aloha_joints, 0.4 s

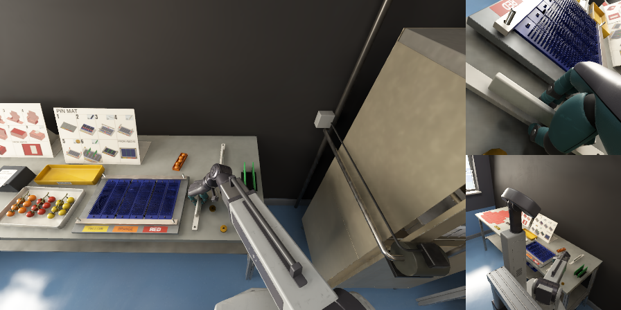R joints -26 76 67 37 -62 -75, 517 343 20, -1 0 -100, 5 100 -1, 16, tips 15 31 121, 25 62 123, 9 62 122, -8 29 72, -17 28 66. Torso joints 701. Base. Head 1 46. Camera 34 174 832, 70 2 -72, 3 -100 0
[-0.450, 1.331, 0.067, 0.639, -1.087, -1.302, 0.17, 0.015, 0.031, 0.121, 0.025, 0.062, 0.123, 0.009, 0.062, 0.122, -0.008, 0.029, 0.072, -0.017, 0.028, 0.066, 0.701, 0.000, 0.000, 0.000, 0.025, 0.800]

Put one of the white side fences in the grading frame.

[-0.450, 1.432, 0.057, 0.610, -1.170, -1.237, 0.01, 0.019, 0.063, 0.105, 0.021, 0.045, 0.118, 0.005, 0.045, 0.114, -0.009, 0.029, 0.069, -0.015, 0.029, 0.068, 0.701, 0.000, 0.000, 0.000, 0.027, 0.800]
